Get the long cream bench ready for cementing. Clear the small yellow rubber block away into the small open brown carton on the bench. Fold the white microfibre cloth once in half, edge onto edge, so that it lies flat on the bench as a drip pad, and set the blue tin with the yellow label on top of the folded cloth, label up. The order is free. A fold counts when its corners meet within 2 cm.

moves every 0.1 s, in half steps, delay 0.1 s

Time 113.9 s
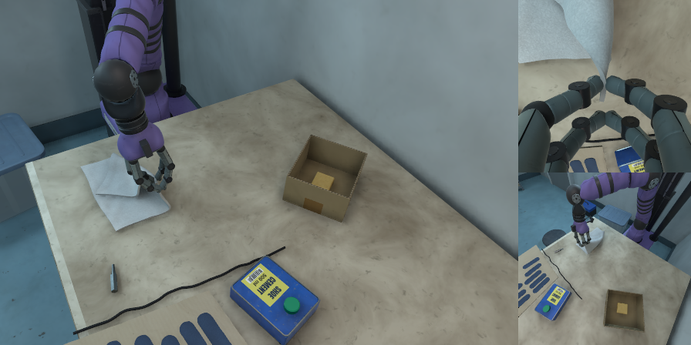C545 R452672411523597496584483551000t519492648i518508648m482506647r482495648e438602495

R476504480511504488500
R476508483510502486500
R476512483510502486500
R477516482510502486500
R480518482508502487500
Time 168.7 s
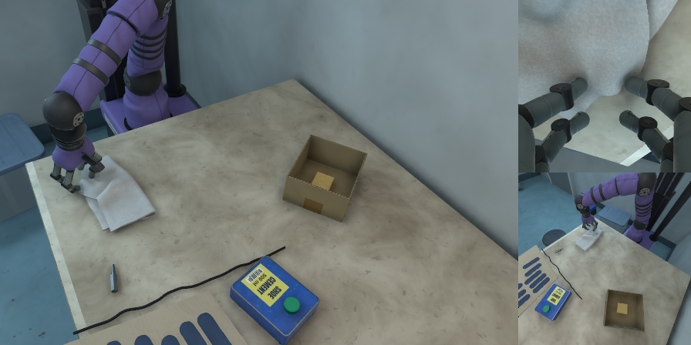C545 R399697436485597521448510415029t518480646i518525646m482520647r482478646e443604492

R503504508t500504500i500497501m500494500r500504500
Rt500504500i500497501m500494500r500505500
R502504503t500504500i500497501m500494500
Rt500504500i500497501m500494500r500505500
Rt500504500i500496501m500494500r500505500
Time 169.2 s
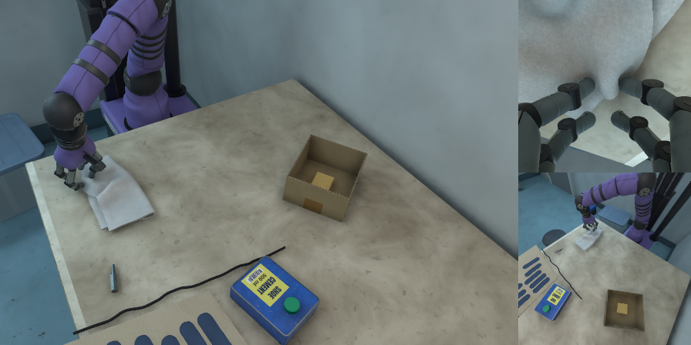C545 R400697437486596523448513416018t518486646i518520646m482512647r482484646e443605492

Rt500505500m500494499
Rt500505500i500496500m500494499r500505500
Rt500505500i500496500m500494500r500505500
Rt500506500i500496500r500505500
Ri500496500m500495500r500505500
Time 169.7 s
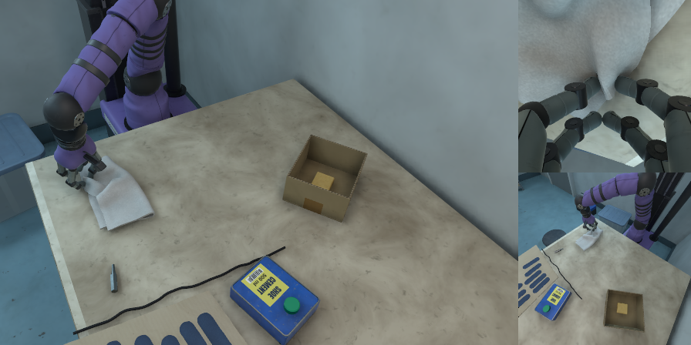C545 R400697437487596523448513416010t518490647i518516646m482504647r482490647e443605492

Rt500501499i500495500r500506499
Rm500496499r500507499
Ri500494500r500508499
Ri500497500r500508499
Rt500504499i500496499m500492497r500507497
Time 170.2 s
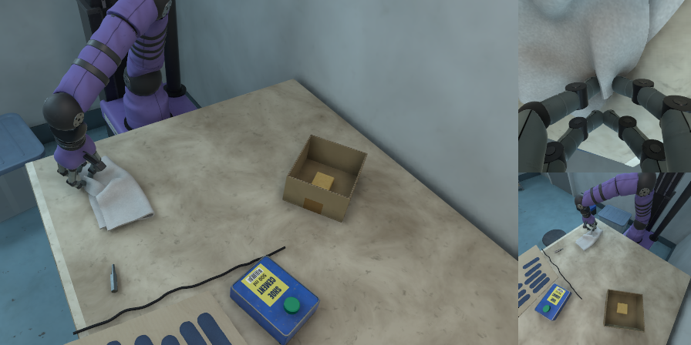C545 R400697437487596523448513416007t518490647i518514647m482504649r482492649e443605492

R502504503t500508497i500491496m500487493r500512493
Rt500511496i500487495m500482491r500516491
Ri500487495
R501502502
Rt500509496
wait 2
R500498500
R501494502
